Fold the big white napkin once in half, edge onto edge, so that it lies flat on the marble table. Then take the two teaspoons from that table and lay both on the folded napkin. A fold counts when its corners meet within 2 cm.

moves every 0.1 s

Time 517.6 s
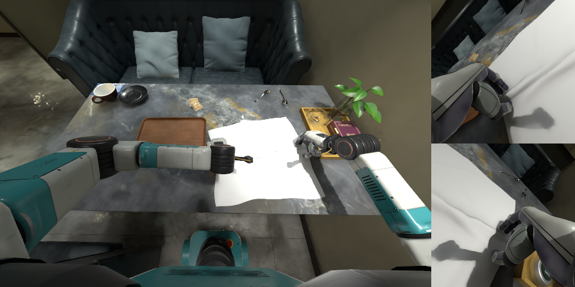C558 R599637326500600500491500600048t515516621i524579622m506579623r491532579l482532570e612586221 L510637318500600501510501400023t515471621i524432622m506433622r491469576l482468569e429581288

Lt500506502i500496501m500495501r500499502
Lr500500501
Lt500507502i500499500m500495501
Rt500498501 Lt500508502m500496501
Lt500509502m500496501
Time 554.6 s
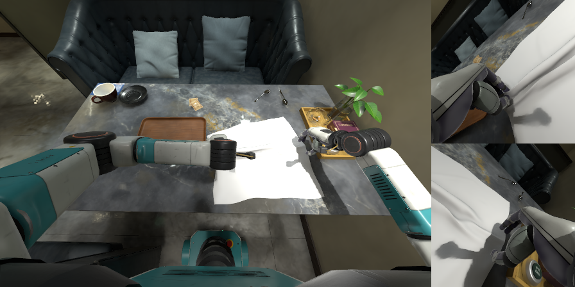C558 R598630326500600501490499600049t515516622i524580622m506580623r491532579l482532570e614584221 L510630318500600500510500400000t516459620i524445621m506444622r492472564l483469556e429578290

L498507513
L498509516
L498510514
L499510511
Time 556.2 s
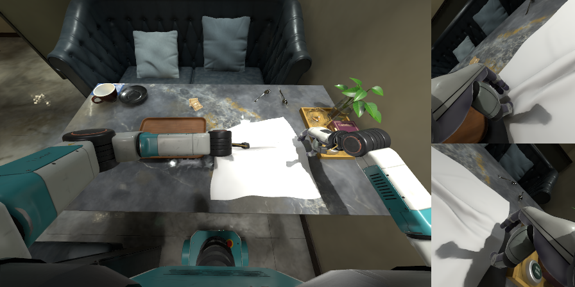C558 R598630326500600500490499600058t515511622i524584622m506584623r491532579l482532570e614584221 L508636329500600500510500400026t515475622i524434623m507434623r491469578l481468570e429577291

L500489500t500504500
L500487500t500498500
L500488500t500496500
L500490500
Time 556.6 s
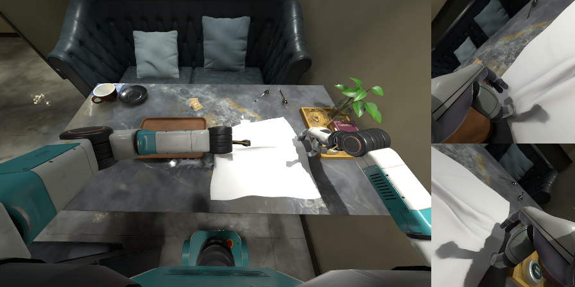C558 R598630326500600501490499600058t515511622i524584622m506584623r491532579l482532570e614584221 L508631329500600500510500400032t515477622i524430623m506430623r491469578l481468571e428576292

L500494500t500498500
hold
hold
L501500505500498500500m500501500
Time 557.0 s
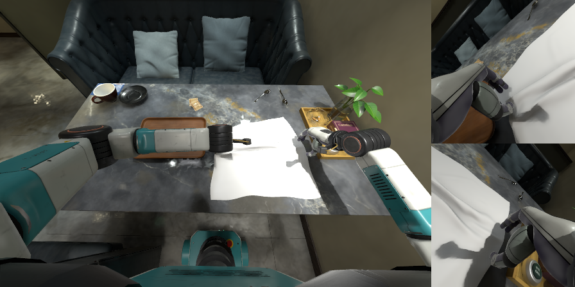C558 R598630326500600501490499600058t515511622i524584622m506584623r491532579l482532570e614584221 L508630329500600500510500400030t515475622i524430623m506429623r491469578l481468571e428576292

L502500511500497500500
L503501517500496500500
L503502522500495500500e512496507
L503505523500494500500
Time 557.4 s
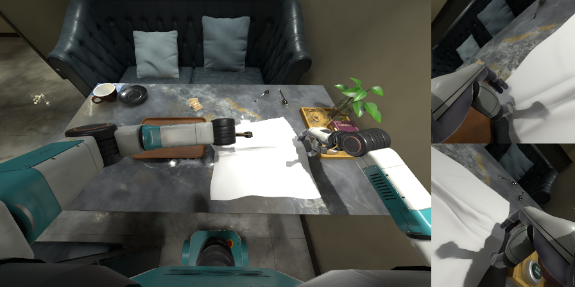C558 R598630326500600501490499600058t515511622i524584622m506584623r491532579l482532570e614584221 L509631337500600500516500401030t515475622i524430623m506430623r491469578l481468571e432575294

L503508521500494500500
L502512513500495500500
L501513505501497500500
L500510501501498500500
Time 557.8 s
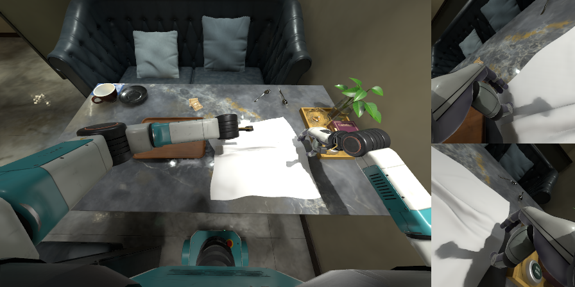C558 R598630326500600500490500600058t515511622i524584622m506584623r491532579l482532570e614584221 L510636343500600500523500403030t515475622i524430623m506430623r491469578l481468571e437576294

L500506500
L500503500
hold
L499503501500501500500
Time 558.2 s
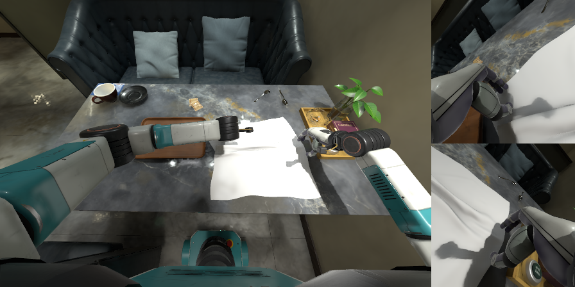C558 R598630326500600501490499600058t515511622i524584622m506584623r491532579l482532570e614584221 L511637343500600500524500403030t514475622i524430623m506431623r491469578l481468571e438577294

L500503504
L500502507500502500500m500499500
L501502509500503500500t502498500
L501502510500503500500t502497500
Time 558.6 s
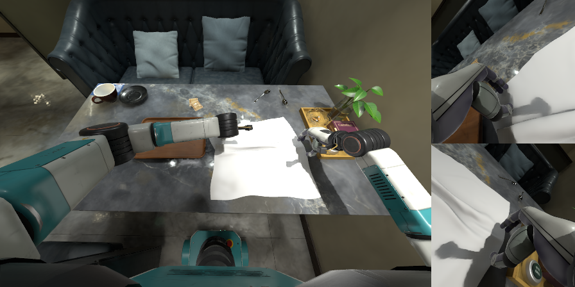C558 R598630326500600501490499600058t515511622i524584622m506584623r491532579l482532570e614584221 L511637346501600500520500402031t514477622i524430623m506431622r491469578l481468571e438576295

L501502511501503501500t503497500
L502502512501504501500t502497500m500499501
L503502513500505500500t502497500e503494506
L502502514500504500500t502496500
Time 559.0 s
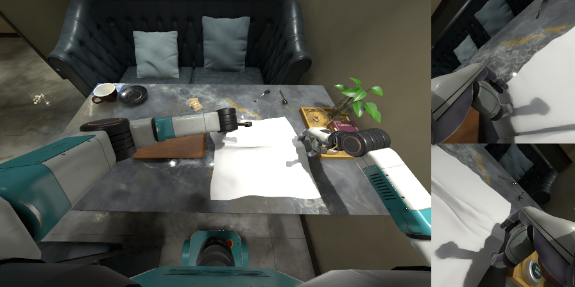C558 R598630326500600501490499600058t515511622i524584622m506584623r491532579l482532570e614584221 L512637352500600500514500401029t515475622i524430623m506431623r491469578l481468571e439574297

L502502514501504500500m500499500
L503502513501504500500
L504502513500504500500
L504502513500504500500t501499499
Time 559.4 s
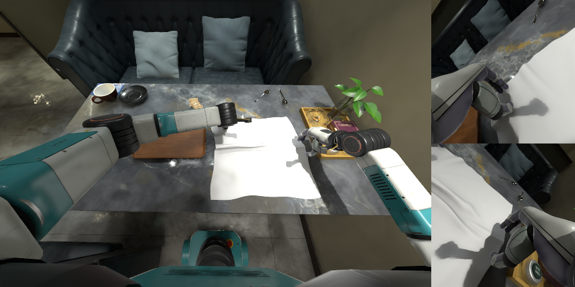C558 R598630326500600501490499600058t515511622i524584622m506584623r491532579l482532570e614584221 L514637358500600500508500400028t516473622i524430623m506430623r491469578l481468571e441572298

L504502513501504500500
L504502512501504500500
L503502511500504500500
L503502509500504500500t500501501
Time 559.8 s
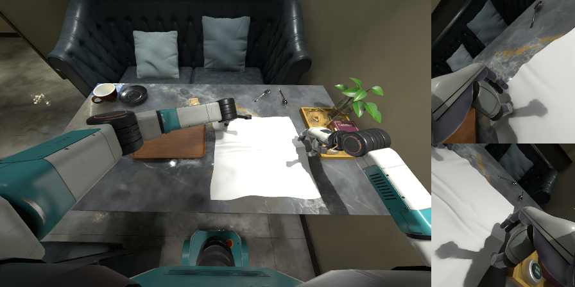C558 R598630326500600501490499600058t515511622i524584622m506584623r491532579l482532570e614584221 L516637363500600500502500400027t516473621i524430623m506431622r491469578l481468571e444571300

L503501508500503500500
L502502506500502500500t500501501m500498501
L502502504
L500502502500501500500
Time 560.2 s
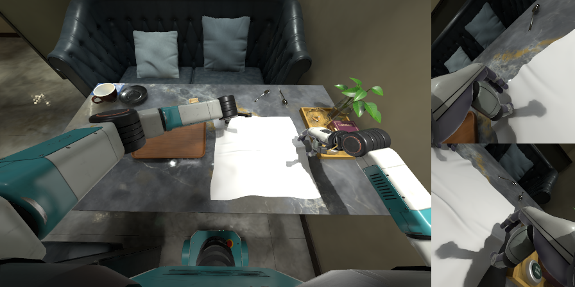C558 R598630326500600501490499600058t515511622i524584622m506584623r491532579l482532570e614584221 L517637365500600500500500400030t515476622i524430623m506430623r491469578l481468571e446570300

hold
Lm501500500
Lm501500500
Lm499500500
L498502501500499500500t501498500m499500500
L496502503500498500500
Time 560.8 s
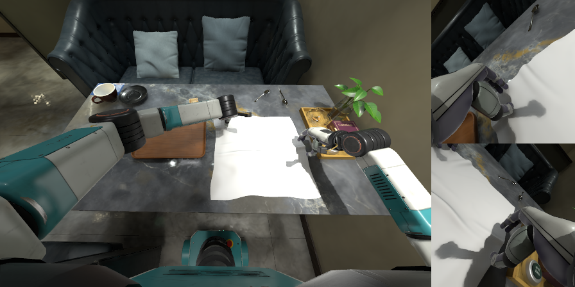C558 R598630326500600501490499600058t515511622i524584622m506584623r491532579l482532570e614584221 L517637365500600500500500400030t515476622i524430623m506430623r491469578l481468571e446570300

L495502504500498500500t500498499
L495502504501498500500
L496498502e499496503
L498494500t499501500i500499500m500497500
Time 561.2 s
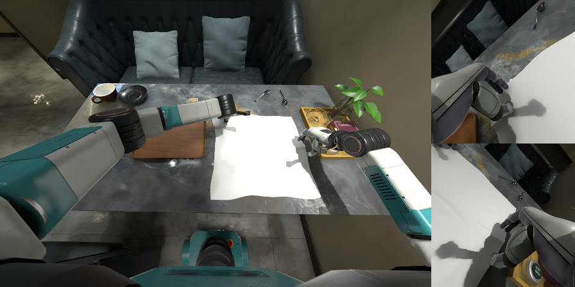C558 R598630326500600501490499600058t515511622i524584622m506584623r491532579l482532570e614584221 L515637367500600500503500400028t516474621i524430623m506431623r491469578l481468571e445570301

L499489500t499506500i500495500m500494500
L500485499t500509501i500492500m500492500
L500480496t500511501i500490500m500490500
L499477490t500510500i500491500m500491500
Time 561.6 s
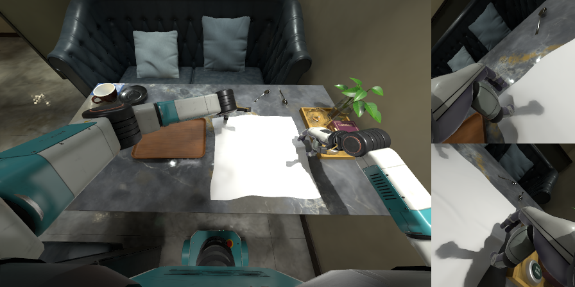C558 R598630326500600500490500600058t515511622i524584622m506584623r491532579l482532570e614584221 L515630366500600501502501400045t515482622i524422623m506422623r491469578l481468571e443567302

L496481477t500507500
L494488464
L493495456e480504493
L493498453e481505492
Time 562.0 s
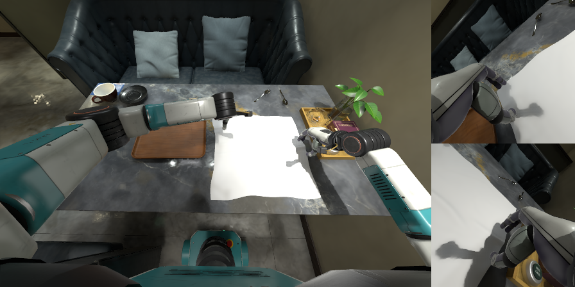C558 R598630326500600500490500600058t515511622i524584622m506584623r491532579l482532570e614584221 L513624352501600501503501400057t515489622i524416623m506416623r491469578l481468571e435568300

L493500453e484508490
L494501453e487509489
L494501454499499500500e489509489
L494503459e491509490
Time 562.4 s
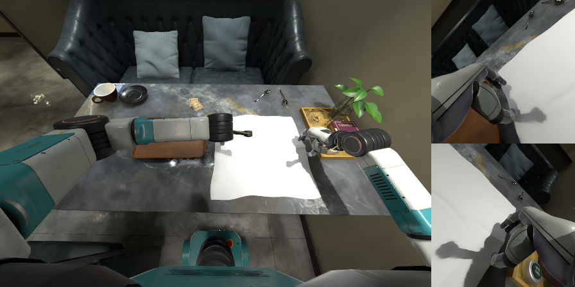C558 R599630326500600500491500600058t515511622i524584622m506584623r491532579l482532570e614584221 L510624332501600501503501400057t515489622i524416623m506416623r491469578l481468571e428571295

R499502499500503500500 L496511469499500501500
R499504499499506500500 L497517480
R498504499 L498516489
L499512496
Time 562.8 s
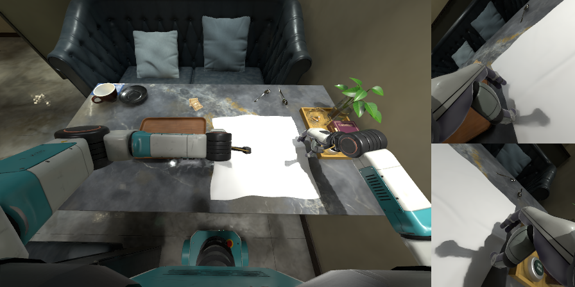C558 R598631325500600500496500600058t515511622i524584622m506584623r491532579l482532570e612586221 L508630322500600500503501400057t515489622i524416623m506416623r491469578l481468571e426576291

R499501500 L499506499
L500502500
R500500499
hold
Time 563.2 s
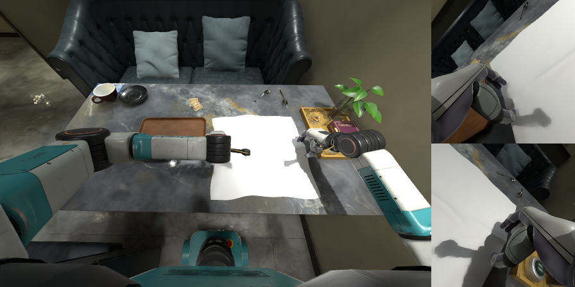C558 R598632325500600500496500600058t515511622i524584622m506584623r491532579l482532570e612586220 L508632322500600500503500400057t515489622i524416623m506416623r491469578l481468571e426576290

hold
R500503500500501500500 L500503500
R500508500 L499508501
R499511501 L499511501
